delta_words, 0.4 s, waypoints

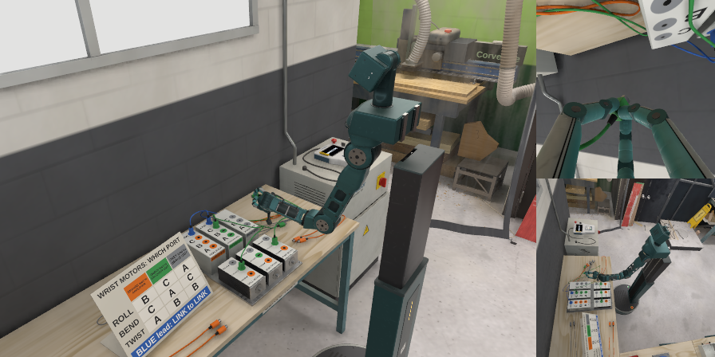R -82 1023 1676, -51 27 82, -75 -61 -27, 11, tips 0 -19 151, -3 -2 147, -17 10 152. Base. Camera 1252, -1 48 88, 100 2 0

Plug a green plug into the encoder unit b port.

R left 21 down 7 near 11 tipaway 1 ccw 7 tipright 8 close 11t499521488i499498499m522478482 B500500500
